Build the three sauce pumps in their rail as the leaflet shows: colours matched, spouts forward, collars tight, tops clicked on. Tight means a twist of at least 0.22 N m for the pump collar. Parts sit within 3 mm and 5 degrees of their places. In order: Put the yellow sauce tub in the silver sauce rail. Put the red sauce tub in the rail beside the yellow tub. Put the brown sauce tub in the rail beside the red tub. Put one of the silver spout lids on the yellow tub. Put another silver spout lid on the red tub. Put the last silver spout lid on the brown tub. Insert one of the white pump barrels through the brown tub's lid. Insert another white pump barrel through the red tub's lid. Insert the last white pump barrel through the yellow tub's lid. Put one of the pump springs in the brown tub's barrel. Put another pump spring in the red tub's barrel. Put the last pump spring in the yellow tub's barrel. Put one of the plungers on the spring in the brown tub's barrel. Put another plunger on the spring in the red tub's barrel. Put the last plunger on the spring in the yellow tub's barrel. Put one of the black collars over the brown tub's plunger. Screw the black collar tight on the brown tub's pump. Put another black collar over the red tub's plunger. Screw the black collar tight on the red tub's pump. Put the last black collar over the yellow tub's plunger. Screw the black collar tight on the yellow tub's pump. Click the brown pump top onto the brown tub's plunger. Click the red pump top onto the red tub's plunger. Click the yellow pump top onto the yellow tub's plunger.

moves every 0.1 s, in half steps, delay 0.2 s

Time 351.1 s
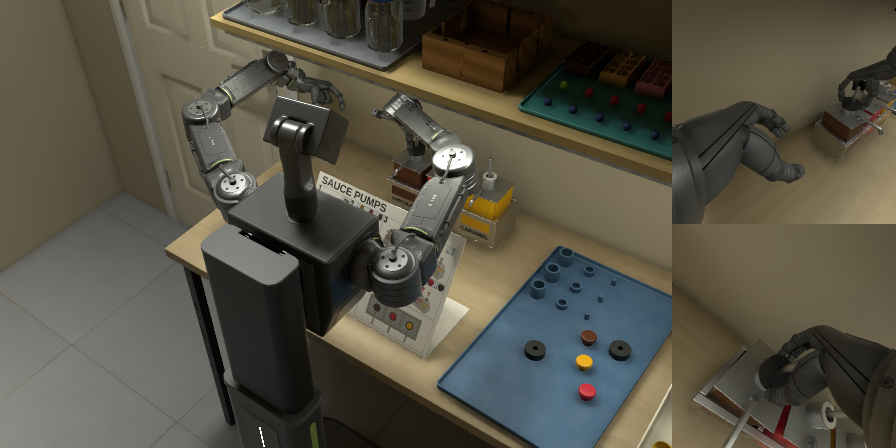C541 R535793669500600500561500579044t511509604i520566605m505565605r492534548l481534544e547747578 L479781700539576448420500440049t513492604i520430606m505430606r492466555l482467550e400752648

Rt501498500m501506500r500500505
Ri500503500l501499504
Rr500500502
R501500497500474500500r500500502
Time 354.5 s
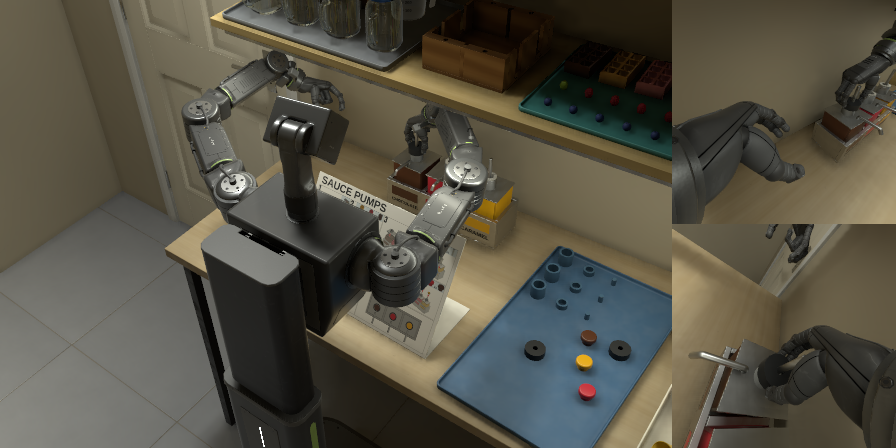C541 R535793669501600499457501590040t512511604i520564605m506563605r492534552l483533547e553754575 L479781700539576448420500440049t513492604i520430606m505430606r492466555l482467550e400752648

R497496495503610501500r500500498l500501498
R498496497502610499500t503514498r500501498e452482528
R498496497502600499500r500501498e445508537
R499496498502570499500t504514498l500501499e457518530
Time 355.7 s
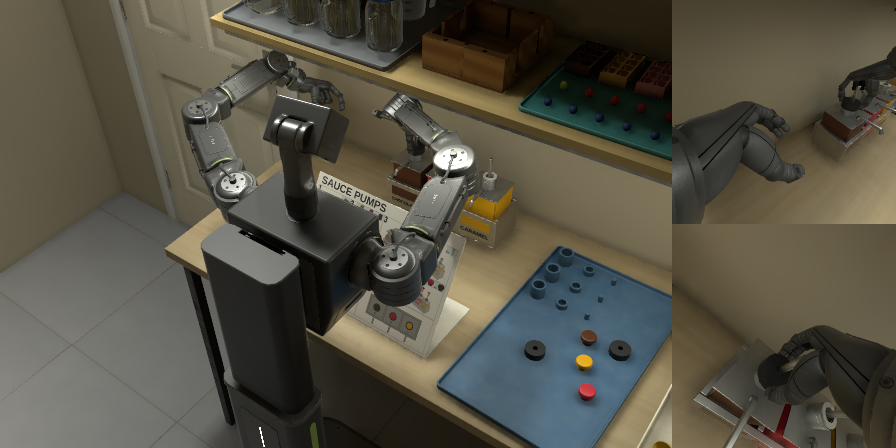C541 R535793669500600500561500580040t512512604i520564605m505563605r492536547l482535543e548747578 L479781700539577449420500440049t513492604i520430606m505430606r492466555l482467550e400751648

Rt500499500i500502500m500501500
Rt500498500i500502500m500502500
Rt500496500i500504500m500503500
Rt501496500i500505500m500507500r500500502l500499501
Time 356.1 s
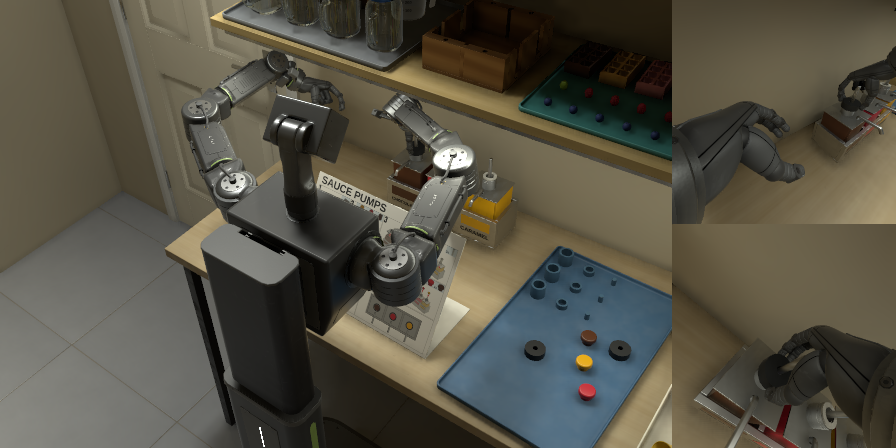C541 R535793669500600500561500580043t512510604i520567605m504565605r492535547l482535543e548747578 L479781700539576448420500440049t513492604i520430606m505430606r492466555l482467550e400751648

Rm501506500r500500504l500498504
Rr500499504l500499504
Ri500501500
R500498496500476500500r500500502
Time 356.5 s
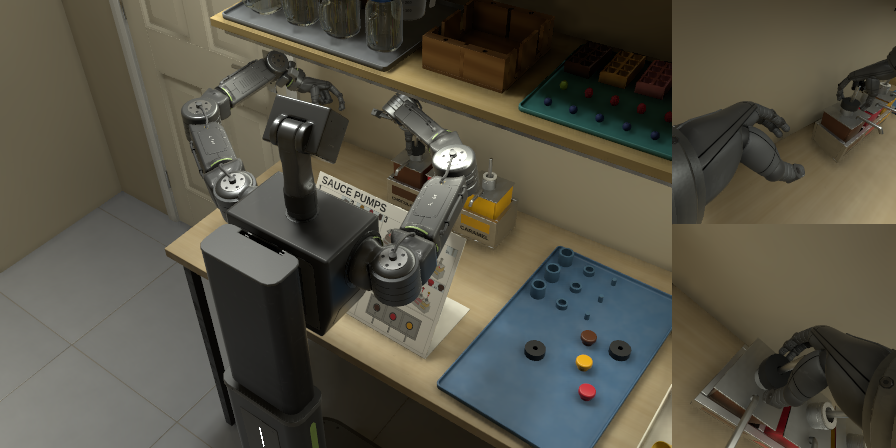C541 R535793669500600500561500580053t512506604i520571605m505572605r492534550l482533546e548747578 L479781700539576449420500440049t513492604i520430606m505430606r492466555l482467550e400751648

R500498496500440500500r500500502l500500501
R501500495500410500500l500500501
R503500494500394500500r500500503l501499503
R502500496501390502500
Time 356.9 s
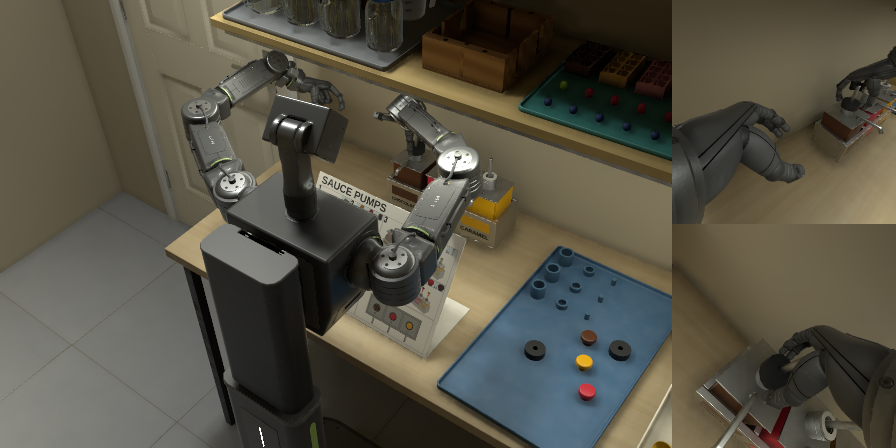C541 R535793669500600499544501590054t513506604i520572605m505573605r492534553l482533548e550747577 L479781700539576448420500440049t513492604i520430606m505430606r492466555l482467550e400751648

R502498496501390502500
R501500497501390502500
R502500496501390502500e457522530
R500500496504414502500e449506532 Le505498501
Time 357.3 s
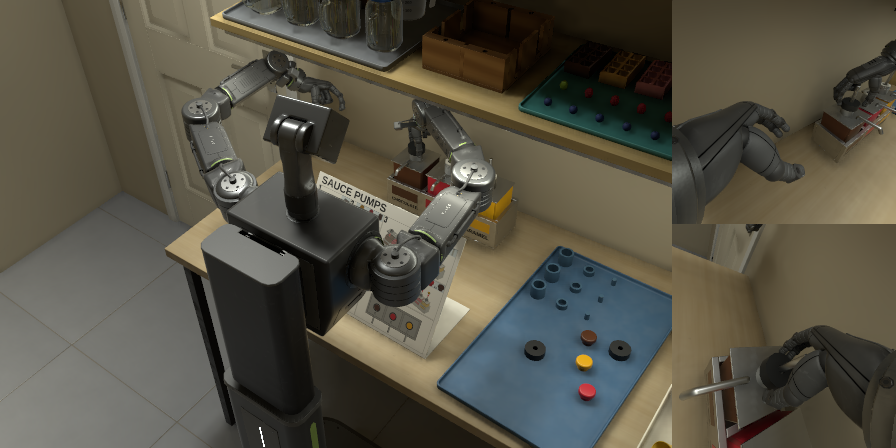C541 R535793669501600498483502598054t513506604i520572605m505573605r492534556l483532550e556753574 L479781700539577449420500440049t513492604i520430606m505430606r492466555l482467550e400751648

R500498496504448502500
hold
hold
hold
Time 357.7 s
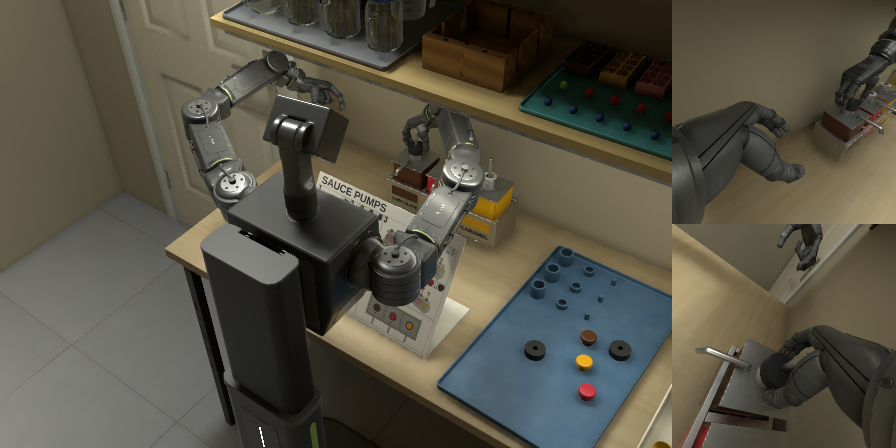C541 R535793669500600499441500581054t513506604i520572605m505573605r492534556l483532550e550756577 L479781700539576449420500440049t513492604i520430606m505430606r492466555l482467550e400751648

R500498496
Rt500505500i500496500m500496500
Rt500506500i500495500m500495500
Ri500495500m500495500
Rt500505500i500495500m500495500
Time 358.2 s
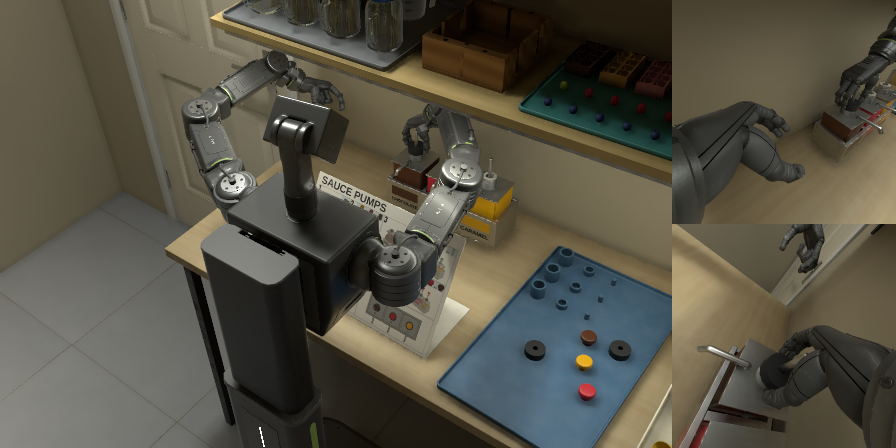C541 R535793669500600499440500580052t513507604i520571605m505572605r492534556l483532550e549755578 L479781700539577449420500440049t513492604i520430606m505430606r492466555l482467550e400751648

Rt500504500i500495500m500495500
Rt500504500i499500500m500501500
Rt500504500i499498500m500498500l500500499
Rt501510499i499495499m500495499r500500498l500500498
Rt501515498i500491499m500491498
Rr500500497l501500498
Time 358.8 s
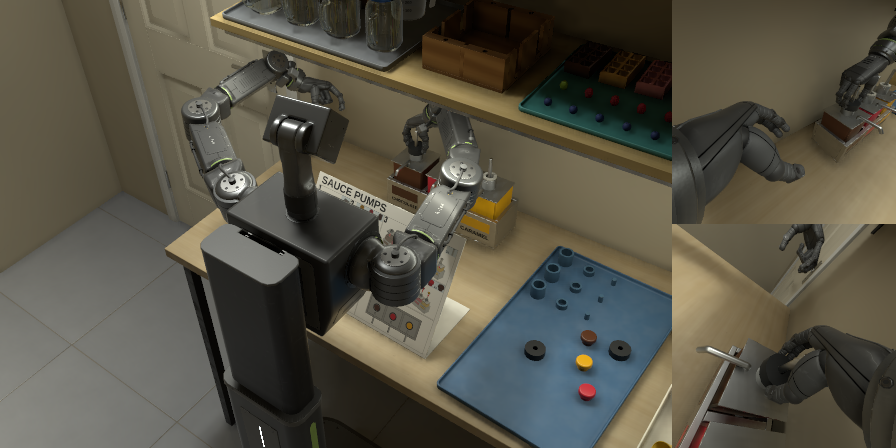C541 R535793669500600499440500580042t513513605i520567606m505567606r492534556l482532550e549755578 L479781700539576449420500440049t513492604i520430606m505430606r492466555l482467550e400751648

R500498496500510500500t501515497i499491499m500491498l501500498
R500496496500544500500r500500498
R500496496500576500500r500500498l500500498
R499496494502598499500r500500498l500500498e536460474
R497494495502606499500
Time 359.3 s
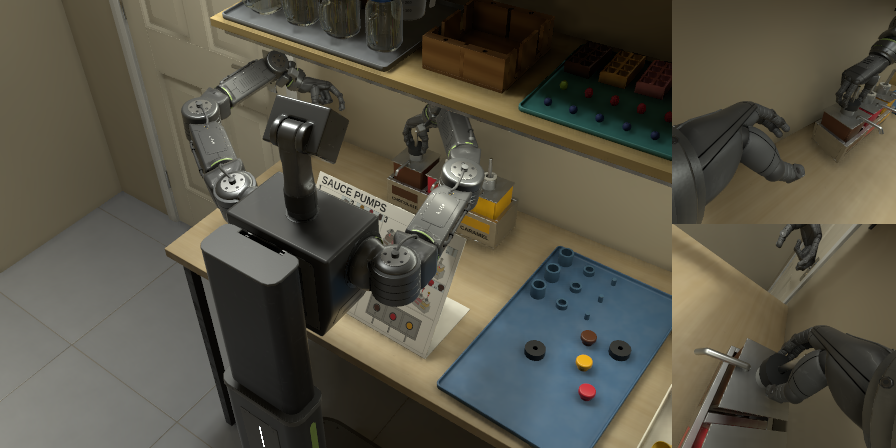C541 R535793669500600499447501585040t512514604i520565605m506566605r492534552l483533547e551755577 L479781700539576448420500440049t513492604i520430606m505430606r492466555l482467550e400751648

R496496498503610501500r500500498l500500498
R496496498503612501500
R499496498503612501500e452482528
R499494498502602499500t504516497r499501498l500501499e444508535
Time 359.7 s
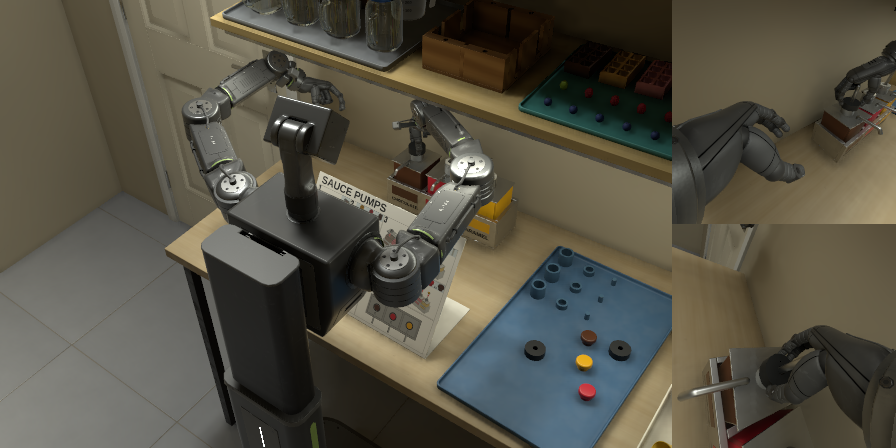C541 R535793669500600499502501600040t512513604i520565605m506566605r492534550l483533545e555748573 L479781700539576448420500440049t513492604i520430606m505430606r492466555l482467550e400751648

R499496498502570499500
hold
hold
hold
